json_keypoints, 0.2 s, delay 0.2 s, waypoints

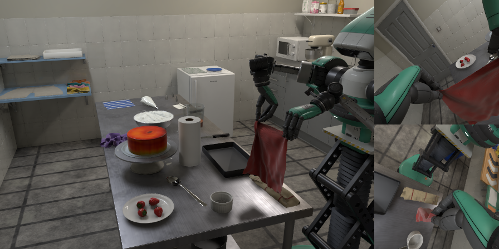R 449 -82 1157, 45 3 -89, -84 33 -42, 0, tips 13 40 125, 20 51 126, 4 49 126, -13 47 122, -28 49 109. L 451 111 1156, 37 -4 -93, -93 -2 -37, 0, tips 13 -39 126, 21 -51 126, 5 -49 126, -12 -47 122, -28 -49 109. Base. Camera 1144 1024 1594, -31 -89 -34, -94 33 -1
{"right": {"points": [394.6, -85.6, 1263.8, 457.6, -85.7, 1161.2, 440.7, -79.1, 1152.7], "thumb": [12.9, 40.5, 124.8], "index": [20.4, 51.4, 125.9], "middle": [3.8, 49.1, 126.1], "ring": [-12.5, 46.7, 121.8], "little": [-27.6, 48.8, 109.2]}, "left": {"points": [407.1, 115.3, 1267.5, 441.9, 110.6, 1152.3, 460.5, 111.0, 1159.6], "thumb": [13.1, -38.9, 126.2], "index": [21.3, -51.2, 125.9], "middle": [4.7, -49.0, 125.9], "ring": [-12.5, -46.6, 121.8], "little": [-27.8, -48.7, 108.7]}, "base": [0.0, 0.0, 0.000]}

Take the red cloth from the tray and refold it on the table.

{"right": {"points": [388.2, -98.4, 1243.0, 456.6, -87.3, 1144.5, 440.6, -77.8, 1136.6], "thumb": [16.8, 60.0, 117.6], "index": [19.6, 38.9, 121.2], "middle": [4.6, 42.1, 122.5], "ring": [-12.5, 47.5, 121.8], "little": [-27.7, 49.6, 109.2]}, "left": {"points": [407.6, 119.5, 1250.9, 440.7, 109.4, 1135.5, 459.4, 110.1, 1142.6], "thumb": [16.9, -64.4, 117.4], "index": [19.7, -37.6, 120.6], "middle": [4.9, -43.0, 123.0], "ring": [-12.5, -46.5, 121.8], "little": [-27.7, -48.6, 108.7]}, "base": [-0.4, -0.1, 0.000]}
